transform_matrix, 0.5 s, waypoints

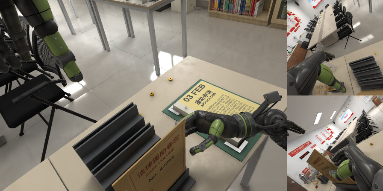R 383 -108 171, 25 97 0, 96 -25 14, 32, tips 15 23 125, 21 70 125, 4 71 125, -12 71 122, -27 73 109. L 514 30 450, 0 0 -100, -100 0 0, 96, tips 15 12 123, 21 -106 124, 4 -106 125, -13 -107 122, -28 -104 102. Camera 270 132 567, 49 -57 -66, -83 -53 -16
right matrix: -0.132 0.958 0.253 0.383 0.033 -0.251 0.967 -0.108 0.991 0.136 0.001 0.171; gripper: 0.032; thumb: 0.015 0.023 0.125; index: 0.021 0.070 0.125; middle: 0.004 0.071 0.125; ring: -0.012 0.071 0.122; little: -0.027 0.073 0.109
left matrix: 0.000 -1.000 -0.002 0.514 -1.000 0.000 0.002 0.030 -0.002 0.002 -1.000 0.450; gripper: 0.096; thumb: 0.015 0.012 0.123; index: 0.021 -0.106 0.124; middle: 0.004 -0.106 0.125; ring: -0.013 -0.107 0.122; little: -0.028 -0.104 0.102

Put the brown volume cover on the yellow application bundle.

right matrix: -0.129 0.959 0.254 0.388 0.033 -0.252 0.967 -0.091 0.991 0.133 0.001 0.171; gripper: 0.025; thumb: 0.015 0.027 0.125; index: 0.021 0.067 0.125; middle: 0.004 0.067 0.126; ring: -0.012 0.067 0.122; little: -0.027 0.070 0.109
left matrix: 0.001 -1.000 -0.001 0.514 -1.000 -0.001 0.001 0.030 -0.001 0.001 -1.000 0.450
